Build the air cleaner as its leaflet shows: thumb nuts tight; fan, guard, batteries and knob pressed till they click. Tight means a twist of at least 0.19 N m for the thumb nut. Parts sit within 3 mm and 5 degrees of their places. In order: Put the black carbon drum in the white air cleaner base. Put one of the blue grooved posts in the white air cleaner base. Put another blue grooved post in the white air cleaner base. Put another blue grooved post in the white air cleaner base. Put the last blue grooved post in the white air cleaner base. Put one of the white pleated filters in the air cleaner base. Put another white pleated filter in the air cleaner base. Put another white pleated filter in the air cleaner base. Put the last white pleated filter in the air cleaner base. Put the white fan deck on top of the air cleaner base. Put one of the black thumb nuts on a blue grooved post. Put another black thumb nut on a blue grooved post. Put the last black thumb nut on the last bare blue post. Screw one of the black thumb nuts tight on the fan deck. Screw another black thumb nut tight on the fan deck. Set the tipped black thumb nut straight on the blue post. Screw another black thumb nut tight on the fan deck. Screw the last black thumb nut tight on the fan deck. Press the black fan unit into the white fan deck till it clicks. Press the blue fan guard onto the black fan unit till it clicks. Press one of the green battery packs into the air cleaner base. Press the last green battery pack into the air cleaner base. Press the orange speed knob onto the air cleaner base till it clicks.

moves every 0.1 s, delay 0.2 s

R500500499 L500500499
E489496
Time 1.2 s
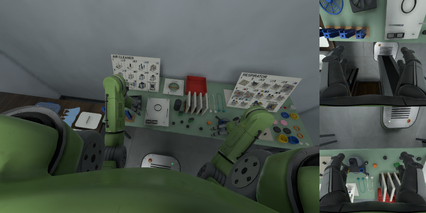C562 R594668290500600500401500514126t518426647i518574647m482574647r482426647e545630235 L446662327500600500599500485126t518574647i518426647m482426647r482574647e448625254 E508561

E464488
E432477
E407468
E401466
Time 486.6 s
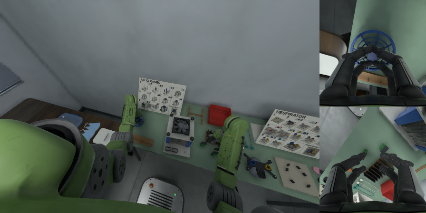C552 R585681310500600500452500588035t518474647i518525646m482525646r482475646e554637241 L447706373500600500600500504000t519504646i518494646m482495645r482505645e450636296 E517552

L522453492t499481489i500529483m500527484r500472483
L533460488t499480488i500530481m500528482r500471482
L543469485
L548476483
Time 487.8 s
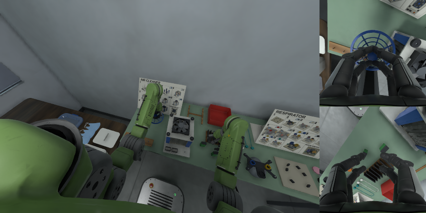C552 R585681310500600500452500588035t518474647i518525646m482525646r482475646e553637242 L493670358499600501600501505000t519504646i518494646m482494645r482505645e467629288 E517552

L549481482e520478500
L549481482e521479501
L549485482e523483501
L548491483e523488502
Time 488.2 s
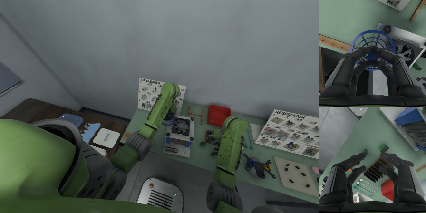C552 R585683310500600500452500588035t518474647i518525646m482525646r482475646e553638241 L514664350499600501600501505000t519504646i518494646m482494645r482505645e475623288 E517552

L539508485
L527523489
L514528494
L504522498
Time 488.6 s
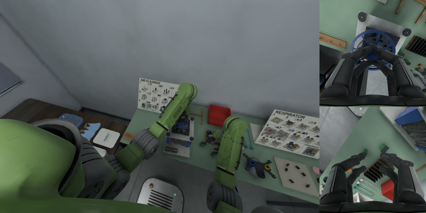C552 R585682310500600500452500588035t518474647i518525646m482525646r482475646e553637242 L532663344499600500600501505000t519504646i518494646m482494645r482505645e483621288 E517552

L499514499
L498506499
L498502499
hold
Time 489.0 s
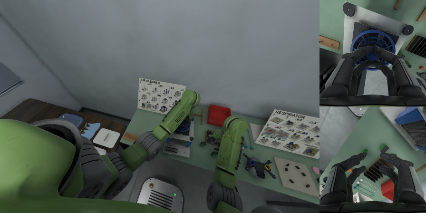C552 R585682310500600500452500588035t518474647i518525646m482525646r482475646e553637241 L535671343499600500600501505000t519504646i518494646m482494645r482505645e483625288 E517552

hold
hold
hold
hold
L497499500
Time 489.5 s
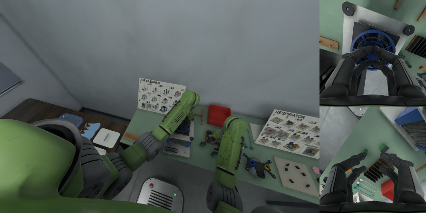C552 R585682310500600500452500588035t518474647i518525646m482525646r482475646e553637241 L534672343500600500600500505000t519504646i518494646m482494645r482505645e483625288 E517552

hold
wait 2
L498500499
L497501499
L497501499501500499500
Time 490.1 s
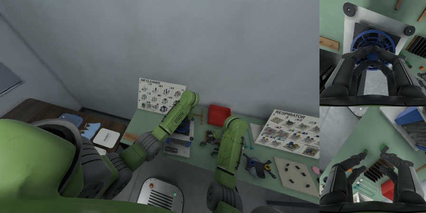C552 R585682310500600500452500588035t518474647i518525646m482525646r482475646e553637242 L534672343500600500600500505000t519504646i518494646m482494645r482505645e482625288 E517552

hold
L498499499
hold
hold
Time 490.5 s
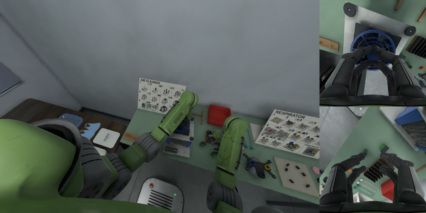C552 R585682310500600500452500588035t518474647i518525646m482525646r482475646e553637242 L533672343501600501600499505000t519504646i518494646m482494645r482505645e482626287 E517552

hold
L499501499
L499503499
L499503499
L499502499
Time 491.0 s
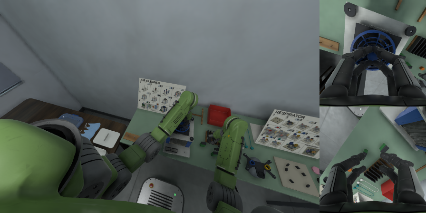C552 R585682310500600500452500588035t518474647i518525646m482525646r482475646e553637241 L533673343500600501600499505000t519504646i518494646m482494645r482505645e481626287 E517552

L499501499
hold
hold
L498502500
